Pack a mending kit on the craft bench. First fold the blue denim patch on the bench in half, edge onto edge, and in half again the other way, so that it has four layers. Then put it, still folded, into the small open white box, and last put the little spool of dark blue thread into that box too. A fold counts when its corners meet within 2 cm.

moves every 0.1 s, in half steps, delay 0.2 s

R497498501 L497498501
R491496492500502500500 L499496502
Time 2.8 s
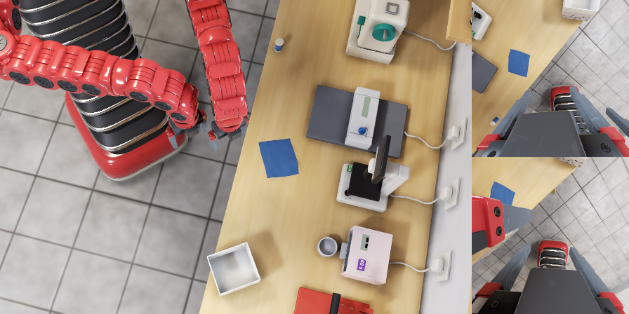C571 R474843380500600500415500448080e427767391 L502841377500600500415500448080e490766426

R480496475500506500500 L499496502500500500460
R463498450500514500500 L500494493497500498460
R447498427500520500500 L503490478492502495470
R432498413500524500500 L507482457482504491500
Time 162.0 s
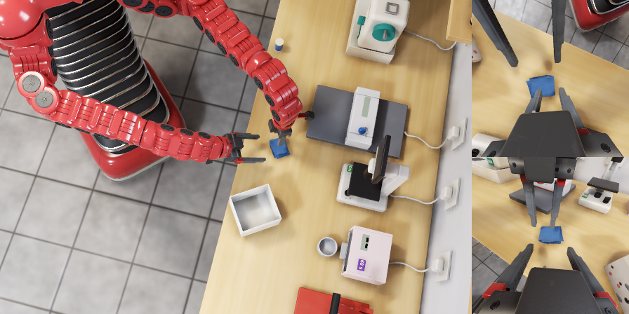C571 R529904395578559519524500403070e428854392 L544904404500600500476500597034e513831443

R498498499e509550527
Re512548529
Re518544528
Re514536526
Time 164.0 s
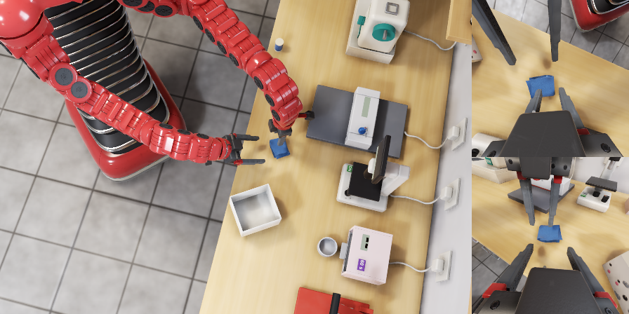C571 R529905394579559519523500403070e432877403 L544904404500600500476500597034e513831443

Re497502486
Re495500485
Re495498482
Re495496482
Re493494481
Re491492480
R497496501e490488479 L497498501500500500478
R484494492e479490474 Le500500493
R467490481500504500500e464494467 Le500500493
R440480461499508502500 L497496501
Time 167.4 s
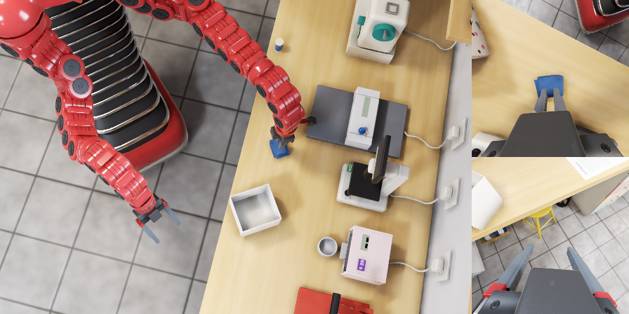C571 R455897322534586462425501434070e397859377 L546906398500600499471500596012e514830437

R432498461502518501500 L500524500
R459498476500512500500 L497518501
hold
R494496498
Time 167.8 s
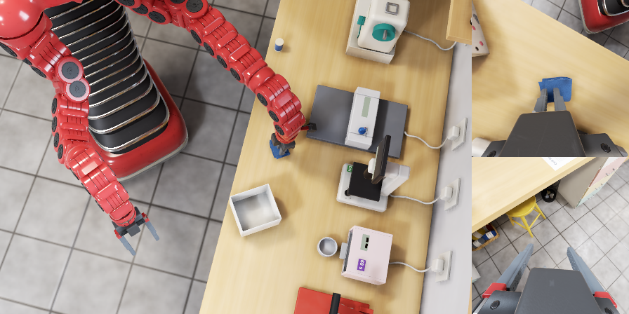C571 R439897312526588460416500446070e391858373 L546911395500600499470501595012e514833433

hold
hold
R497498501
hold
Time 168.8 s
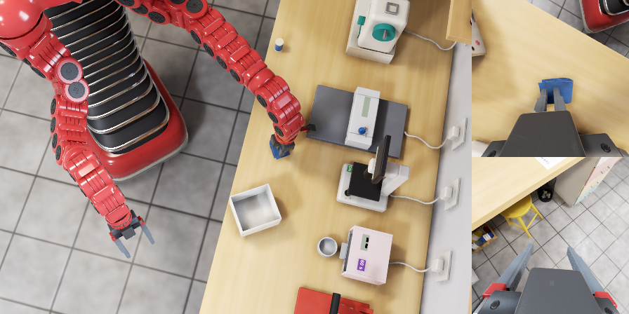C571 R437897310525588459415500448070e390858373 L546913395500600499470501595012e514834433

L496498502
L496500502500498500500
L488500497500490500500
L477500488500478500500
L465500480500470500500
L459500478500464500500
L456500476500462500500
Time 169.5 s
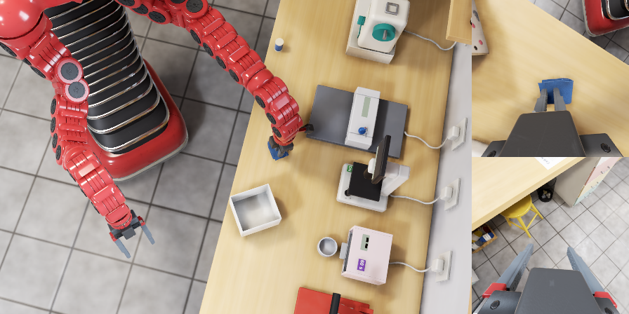C571 R437897311525588459415500448070e390858373 L544913394500600499463501593012e513834433

L458500477502460501500
L456500476502462501500
L456500476502462501500
L458500477500462500500
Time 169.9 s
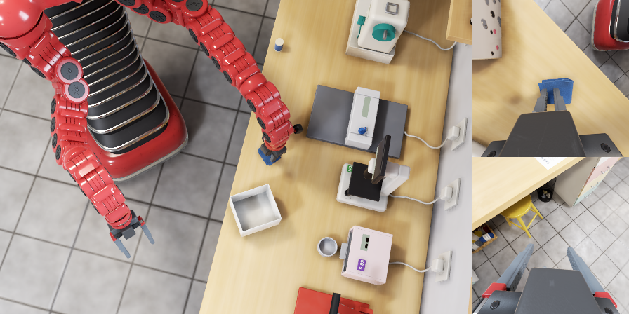C571 R437897311525588459415500448070e390858373 L538913390501600500445501584012e510833430

L458500477499462502500
L458500477499462502500
L458500477499460502500
L458500477500460500500
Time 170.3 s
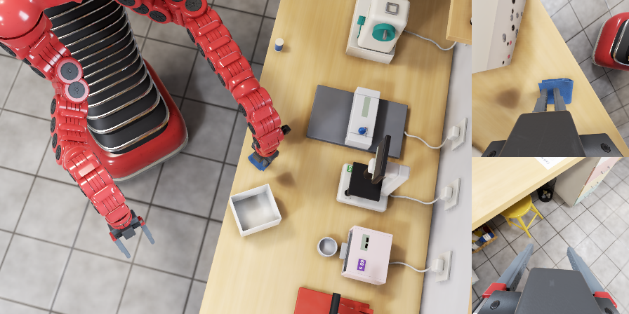C571 R437897311525588459415500448070e390858373 L530913385500600500425500567012e506833427

L456500479502460501500
L456500479502462501500
L458500477502462501500
L459500478500464500500
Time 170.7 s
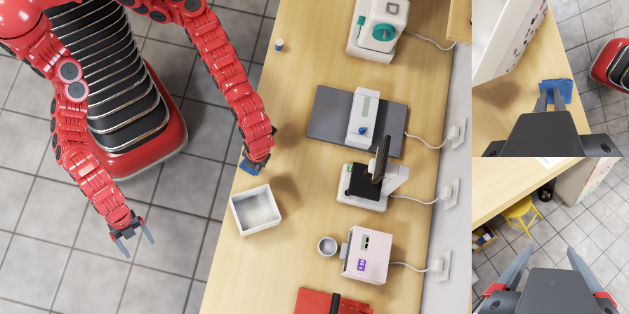C571 R437897311525588459415500448070e390858373 L523913381500600500412500547012e502832424

L461500479499466502500
L471500486499476502500
hold
hold
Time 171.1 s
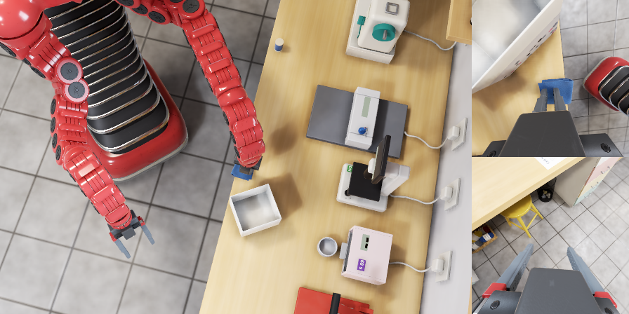C571 R437898310525588459415500448070e390858373 L517913377500600500404500527012e498831421

hold
L496480502500500500500e500504500
Re506498502 L496460502501500496518e497498505
Re507498500 L498448499498500484500e481500514
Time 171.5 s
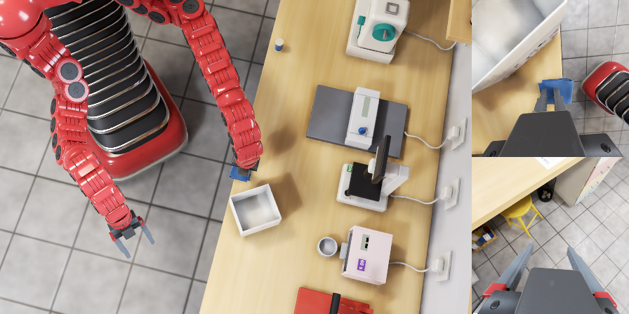C571 R437897310525588459415500448070e390858373 L516913376500600500403500524012e497831420

Re506498502 L501454498495500475500e468504520
R499496502500500500500e506498502 L498466496493500474500e466504519
Re508500498 L499478497494500480500
L500486500497500486500
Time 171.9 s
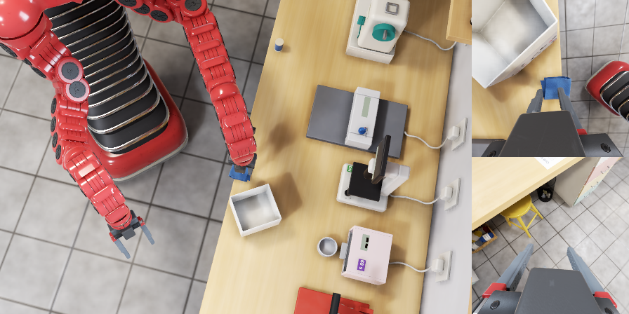C571 R437897310525588459415500448070e390857373 L516906375510600498403510523030e494831423

Re506502499 L498488489496506488500e482506498
Re503500502 L491480470494514484500e464536486
R497496501 L493478467492512483500e446568480
L497488493496500488500e431590477
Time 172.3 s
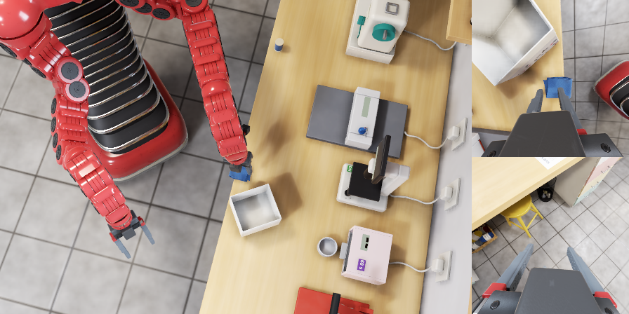C571 R437898310525588459415500448070e391857373 L515904374518598496405518524030e490831425

R497498501 L504498517496490488500e410596473
L498506529496488483500e379594467
L485506526496492476500e360580466
L475506524496496469500e348568473
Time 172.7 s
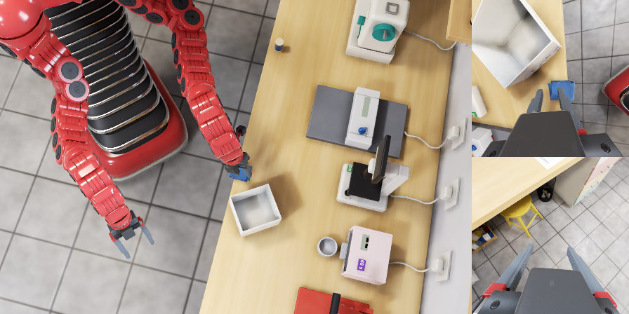C571 R437898310525588459415500448070e391857373 L515901372527596491407528525030e479844422

L468502520496498462500e344560482
L466502519494498458500e345564492
L464502519493498455500e352568504
Re506500499 L464502519492498454500e365572517
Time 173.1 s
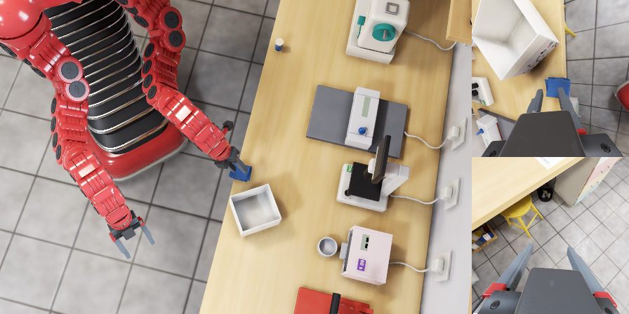C571 R437898310525588459415500448070e391857373 L511902375543589488413545521030e454856418

Re506500499 L465500518493498452500e379578529
L466498516493498452500e395580537
L465500513493500452500
L472510510492500454500
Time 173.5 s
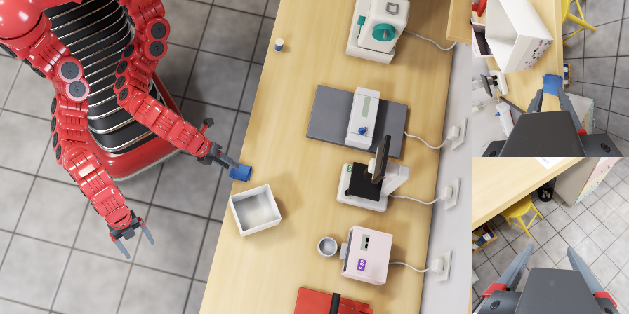C571 R437897310525588459415500448070e391857373 L505902378564575484427566517030e430867420

L481522507491500456500
L491530503491500463500
L497528501492500471500
L499520502495502482500
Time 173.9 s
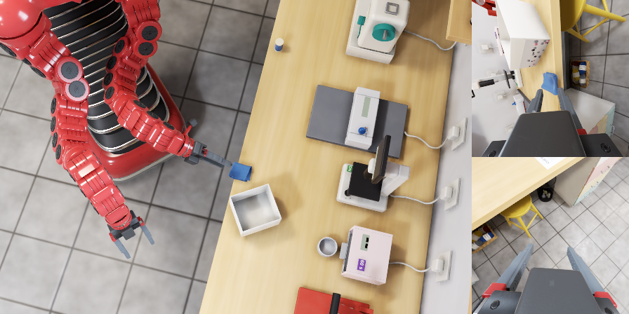C571 R437898310525588459415500448070e391857373 L501905380581555481447584513030e416881428

L500508500
hold
hold
L499498502500500500500
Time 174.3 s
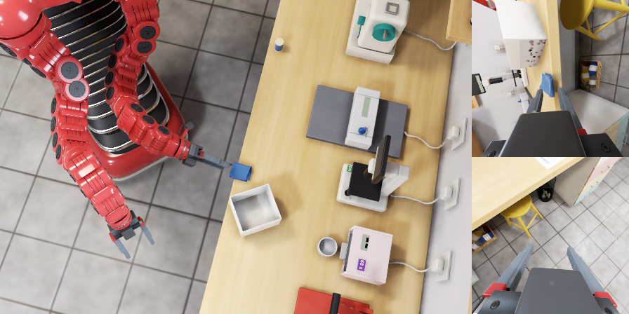C571 R437898310525588459415500448070e391857373 L501909380586546479456589511030e415891434

hold
hold
hold
L502498501
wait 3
L509506497497500493500
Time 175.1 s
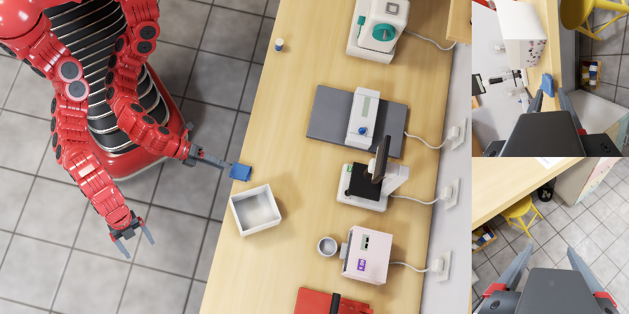C571 R437898310525588459415500448070e391857373 L501909379586546479456589511030e415891434

L520512491496500488500
L528518490496500483500
L533516490495500485500
L533516493
L529512495
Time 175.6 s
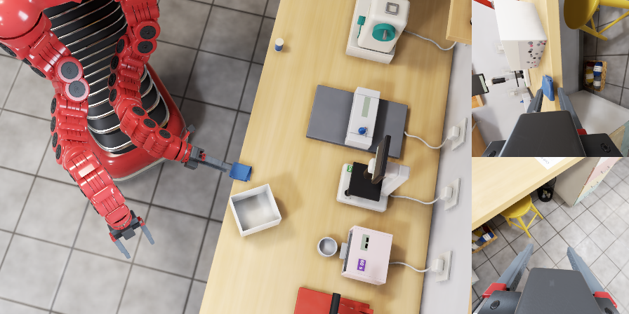C571 R437898310525588459415500448070e391857373 L504911378589540479461592510030e417895434

L520506499
hold
hold
L499496502500500500488
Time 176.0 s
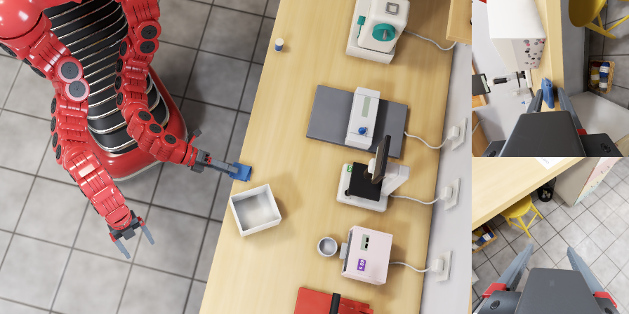C571 R437898310525588459415500448070e391857373 L509913377591536478465593508030e422898434

hold
hold
hold
L500498500500500500482
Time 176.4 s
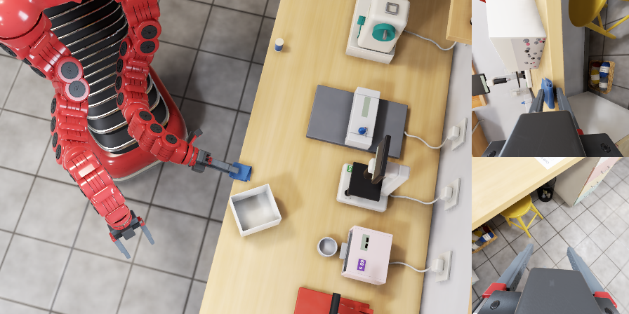C571 R437898310525588459415500448070e391857373 L509913377591536478465593508018e422898434

hold
hold
hold
hold
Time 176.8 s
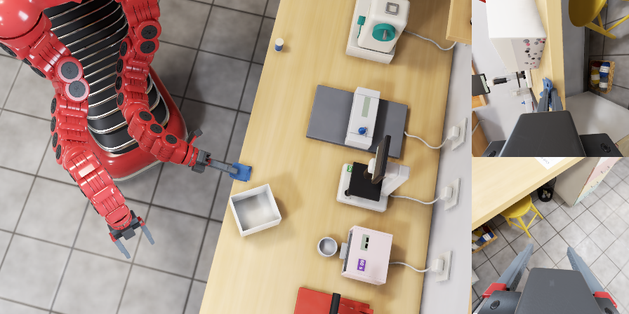C571 R437898310525588459415500448070e391857373 L509913376591536478465593509004e422898434

hold
L498480503501502506500
L496460502501502513500
L494432501502498523500
L494418498500494529500
L500410493494488532500
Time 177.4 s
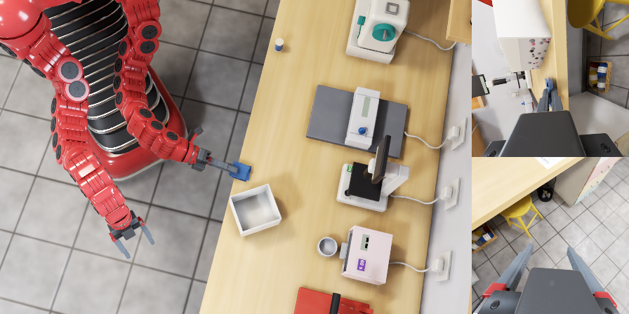C571 R437898310525588459415500448070e391857373 L509909377588541477460591509004e421895433

L506412487488484530500e524400437
L511414483483480527500
L512418482481480526500
L516420479480480527500
